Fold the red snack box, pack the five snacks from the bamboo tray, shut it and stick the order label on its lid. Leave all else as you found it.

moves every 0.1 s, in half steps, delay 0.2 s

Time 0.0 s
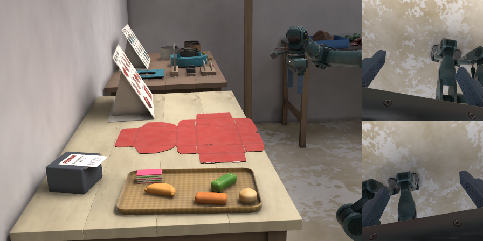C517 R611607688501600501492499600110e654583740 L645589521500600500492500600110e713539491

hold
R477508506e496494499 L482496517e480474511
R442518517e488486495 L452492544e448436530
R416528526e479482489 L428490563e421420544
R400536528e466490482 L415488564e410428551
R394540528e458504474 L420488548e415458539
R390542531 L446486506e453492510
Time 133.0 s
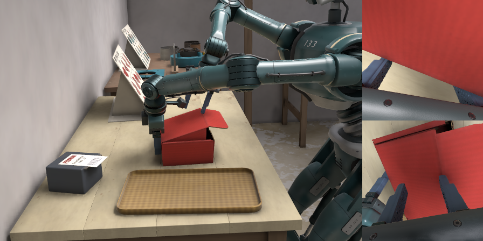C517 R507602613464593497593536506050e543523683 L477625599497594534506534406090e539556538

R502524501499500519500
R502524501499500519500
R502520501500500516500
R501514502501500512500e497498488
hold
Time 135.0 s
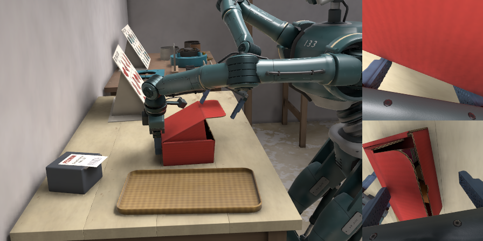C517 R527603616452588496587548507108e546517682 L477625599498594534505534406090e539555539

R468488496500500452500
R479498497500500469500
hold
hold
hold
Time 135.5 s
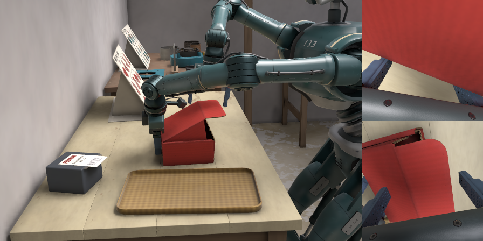C517 R519598614486599498599514506108e545522686 L477625599498594534505534406090e539555539

R492508502 L500500500
R486512504
R484512502501498502500
R485510500499500504500
R487510499500500506500
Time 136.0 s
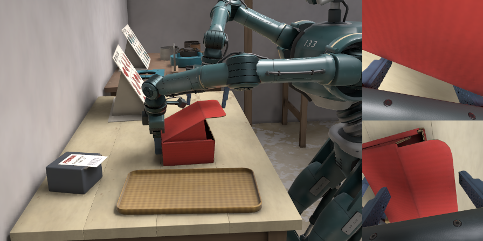C517 R518599615485599498599515507108e545522685 L477625599498594534505534406090e539555539

R487510499500500508500
R481512499499500513500
R474514496500500515500
R481512499
hold
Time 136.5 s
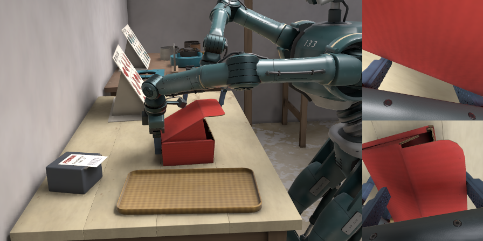C517 R513602615477597497597523507108e544523685 L477625599497594534505534406090e539555539

R500500500
hold
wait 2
R513492501
R525480500
R532446498500502492500e519472508
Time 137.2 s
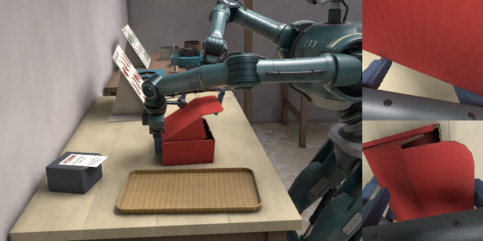C517 R512603614475597497597525507108e543524684 L477625599498594534505534406090e539555538

R540420494500502484460e522466505
R558420493501502473460e520472505
R580440496502502462460e511486503
R588464497503500456460e502498501
R588482497501500456464
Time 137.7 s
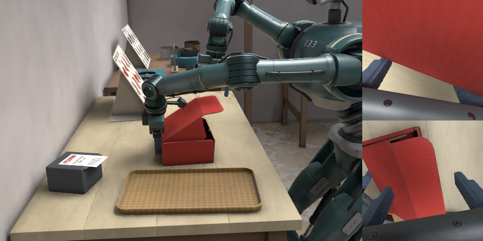C517 R522589613486599498599514506095e548518685 L477625599498594534505534406090e539555539

R576502499501500458500
R557516497502500462500
R530514496502500475500
R510506499
hold
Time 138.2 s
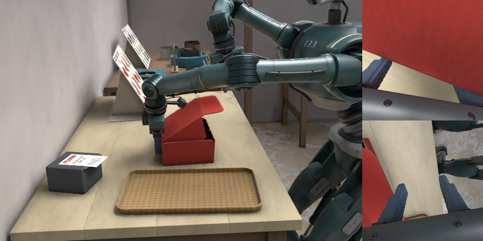C517 R543586613525597500597475506050e546520685 L477625599498594534505534406090e539555538

hold
R493514498499500498500
R485526498500500494500
R481530499500500492500
R479528499500500494500
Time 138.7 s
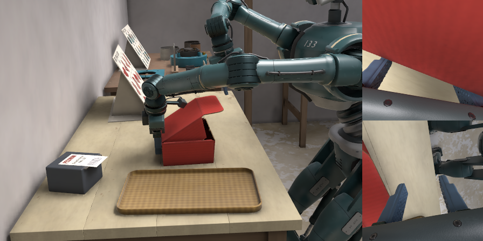C517 R543588613528596500596472506050e545522685 L477625599498594534505534406090e539555538

R481520499
R484514500
R487518499501498502500
R492526500499500504500
R489534499498500509500e498502499
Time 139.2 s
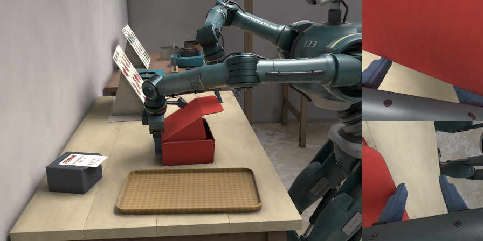C517 R538593613532595500595468506050e542527683 L477625599498594534505534406090e539555538

R485538500499500513500
R479538499501500518500
R477536498499502519500
R481522499
R489508499500500506500
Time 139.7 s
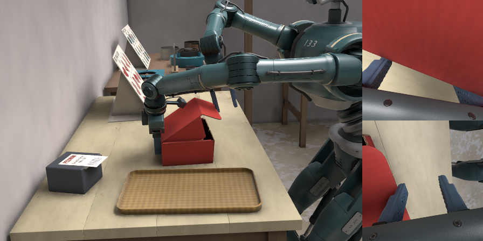C517 R536601612524597501597476507049e541528682 L477625599497594533505534406090e539555539

hold
hold
R479510499498502509500
R463520500498502517500
R452526500499500521500
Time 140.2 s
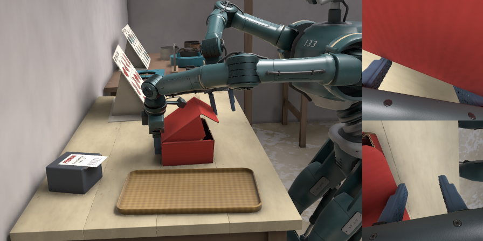C517 R534605612518598500598482507050e540529682 L477625599497594534505534406090e539555539

R452524500499500521500
R452520500499500527500
R455514502498502532500
R465508499499502527500
R479502499500500516500
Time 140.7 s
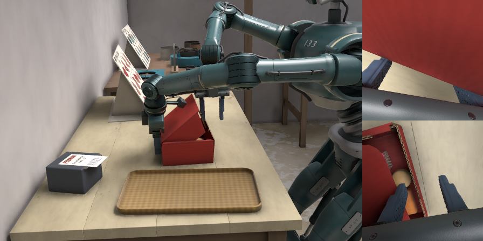C517 R522611612498600499600502507050e540529681 L477625599497594534506534406090e539555539

R514490498500500494500
R549474499500500475500e506492507
R562460500501500471500
R556450502501500479500
R544448503501500487500
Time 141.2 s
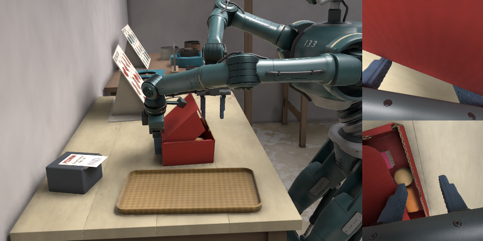C517 R525608612500600499600500506050e541527681 L477625599498594534505534406090e539555539

R532446504501500496500
R511434503500500506500
R486420504500500515500
R457432503499500519500
R435458503499500521500e512480499
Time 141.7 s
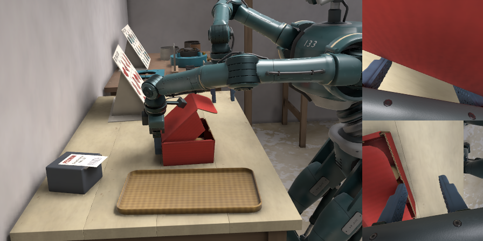C517 R533592613503600499600497506050e545521684 L477625599498594534505534406090e539555538

R414482504500500523500e503492495
R408496504500500523500e496502493
R439502504e495506495
R478502502499500504500
hold
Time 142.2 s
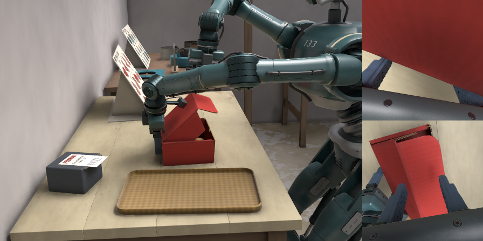C517 R513585614484599498599516506050e547517684 L477625599498594534505534406090e539555539

hold
R500500500
hold
R496514499
R489540499
R487552499
R492540500499500498500
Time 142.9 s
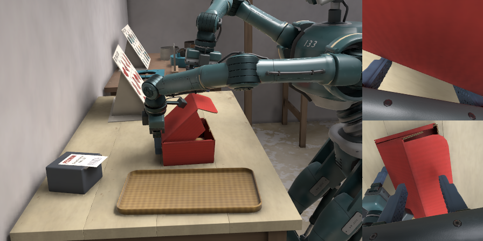C517 R512585614484599498598516506050e547518684 L477625599498594534505534406090e539555538

R500530500501500502500
R502528501501500510500
R502528499500500516500
R496524499499500519500
R491520498499500519500
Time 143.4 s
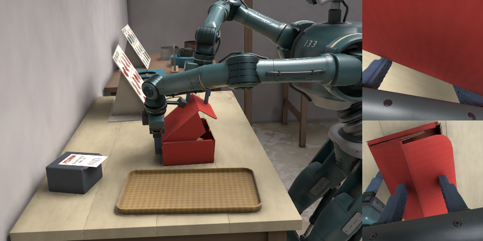C517 R511596613481598498598519506050e544522683 L477625599498594534505534406090e539555538

R487516499498500517500e502494493
R485516498500500515500
R485514498499500511500
R485514500499500511500
R490514501499500511500
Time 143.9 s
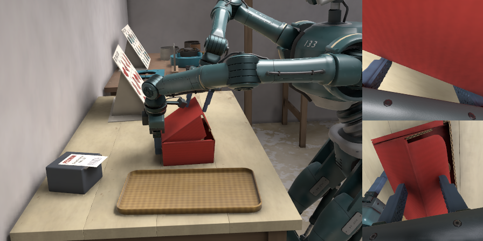C517 R509601613467594497594533506051e544521682 L477625599498594534505534406090e539555538

R496518501501500512500
R502522501500500516500
R504524501499500519500
R506524500500502516500
R506518500501502512497
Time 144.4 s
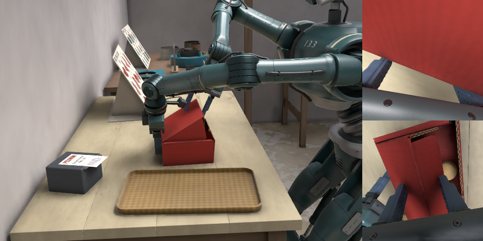C517 R507604613459591496591542506051e544522681 L477625599498594534505534406090e539555539

R504510501499500504508
hold
R500502500500500500515
hold
R498500501500500500491
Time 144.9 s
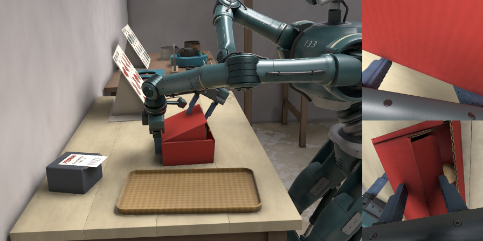C517 R509608613449586495586551505050e543522680 L477625599498594534505534406090e539555538

hold
hold
R500500500500500500494
hold
hold
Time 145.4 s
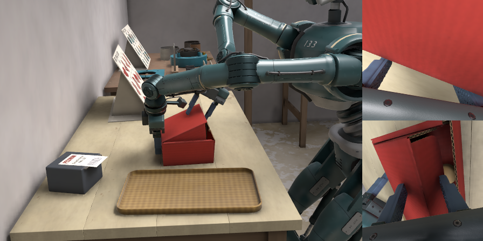C517 R509608613449586495586551505052e543522680 L477625599498594534505534406090e539555538

R502502499500500494517
R511502501503502464500e492524517
R521502503505502433500e487538520
R519504503503500427500e482546509
R516510500502498437500e480544493
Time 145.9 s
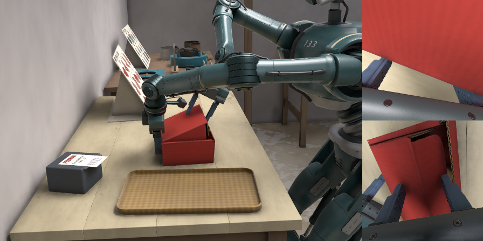C517 R510608613458591497591542506062e542524681 L477625599498594534505534406090e539555539

R510518499500500463500
R508526498500500485500
R506530498
R503528497
R501518498
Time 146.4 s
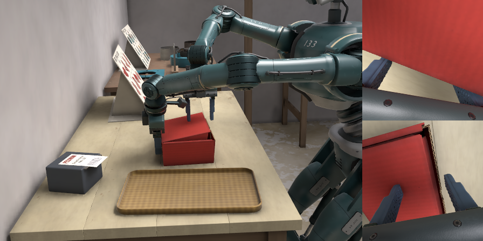C517 R513611614500600499600500506066e538533681 L477625599498594534505534406090e539555539

hold
R500502500
hold
hold
R500494492499498511500 L501500498500498500500
R499490482498498523500 L501500496500496500500
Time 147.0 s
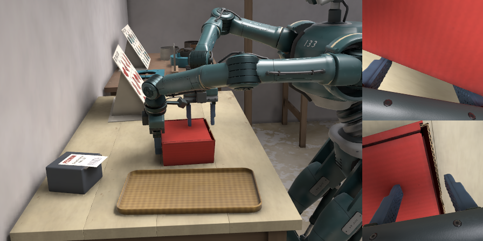C517 R514615613500600499600500506066e538535680 L477625599498594534505534406090e539555538

R502498475498498532500 L501500496
R502510477498500533500
R492512484498500523500
R478506493
R473504499
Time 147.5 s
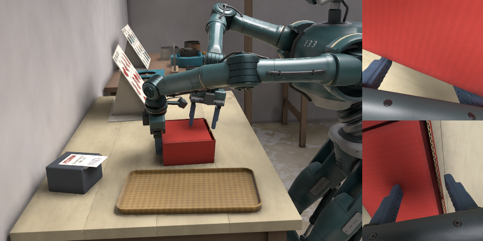C517 R514615608478598498597522507066e538531677 L477625599497594534507534406090e539555537

R476502502
R482502501
L501500502
R504498501501500502500e503490497 L496492499
R518496504 L489486497
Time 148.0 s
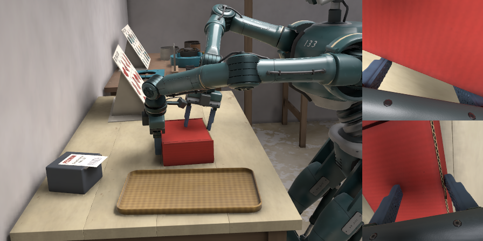C517 R510616608478597497597522507067e538532676 L477625598497594533507534406090e539555538

R519496501 L488486495
hold
hold
hold
R498464515 L497458503
R493434537500500500540 L496418501498502501500
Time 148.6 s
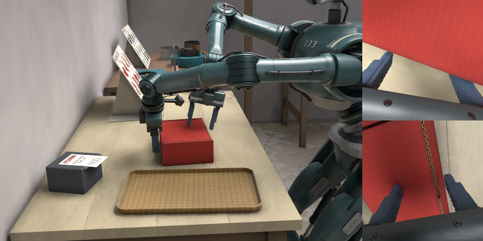C517 R512615608477597497597523507066e539530676 L475623598497594534507534406090e539555539

R492438570500500500540 L493412489494510508500
R492468601500500500539 L491436473486524516460
R486486620e550502605 L481462451477538529460
R486490628e561506604 L474480434470550537460
R491488629 L470492425468556542460
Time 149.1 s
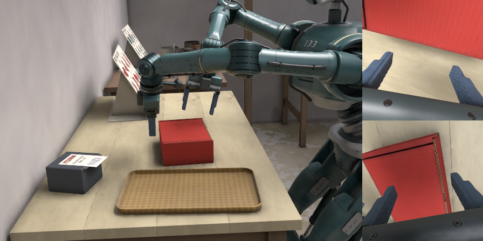C517 R511605618477597497597524507085e545526691 L474609596495595531501531405090e540546538

R493488630 L467496424466558542462
R492490633 L467498422464558543500
R491492622 L465500420466558542500
R493496576 L463502421466558542500
R497498528 L463502423466556542500
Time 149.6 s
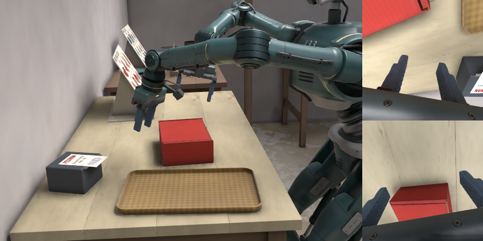C517 R508601652476597496597524507110e563532718 L467604579471595511451495413046e543539527

L465502420466556542500e526494441
L464502418466558542500e529500438
L467504422468558542500e531524430
L466504420468558542500e533536429
L467506424466556542500e531542438
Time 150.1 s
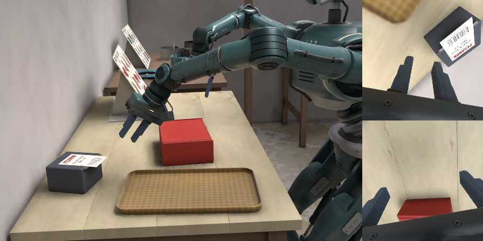C517 R507600666477597497597524507110e569535723 L456604556438578506426444463030e550537511

L470506432467554540500e528544449
L482506457480534526500
L493500483492512510500
hold
hold
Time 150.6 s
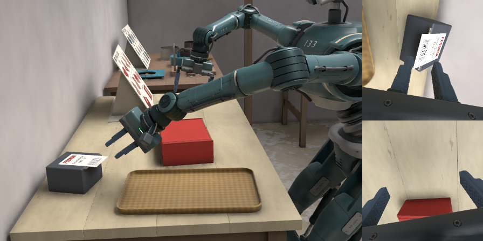C517 R507601666477597497597524507110e569535723 L449606538421557521444418513030e558547497

L482514509
L463524516e473522532
L458530519e468532537
L462528514e474532534
L468526513e474524536
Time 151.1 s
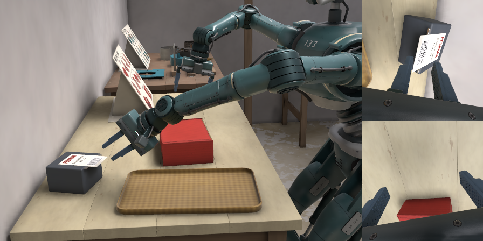C517 R507600666477597497597524507110e569535723 L446608540421557521445418515030e555549500

L472522512e480520532
L481508507
L490496503500500500490
L498492499
L502498499
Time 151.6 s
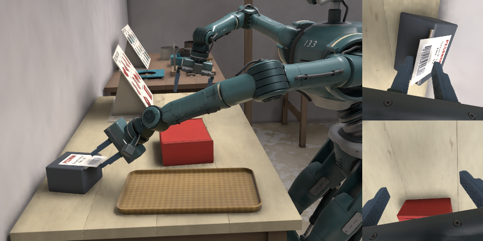C517 R507601666477597497597523507110e569535723 L438613543421557521445418515030e549555508

hold
hold
hold
L500500500500500500490
hold
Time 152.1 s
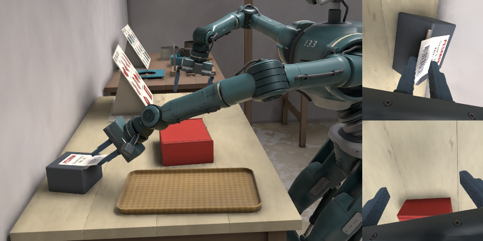C517 R507601666477597497597524507110e569535723 L438613543421557521445418515020e549555508

hold
hold
L500500500500500500490
hold
L500502500
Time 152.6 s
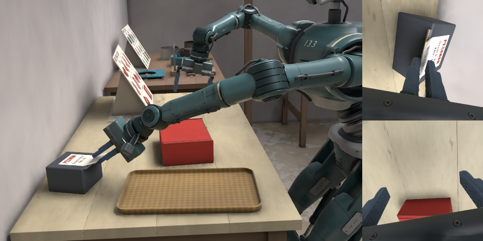C517 R507601666477597497597524507110e569535723 L438613543421557521445418515010e549555508

hold
L504500499
L502484499
L502464501
L499448502
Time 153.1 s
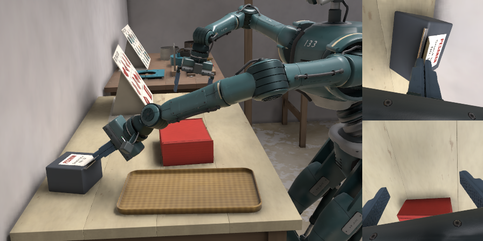C517 R507601666477597497597524507110e569535723 L437611543420556522446417514000e549554508

L496442501
L494434500
L496426501
L494424502
L495442503
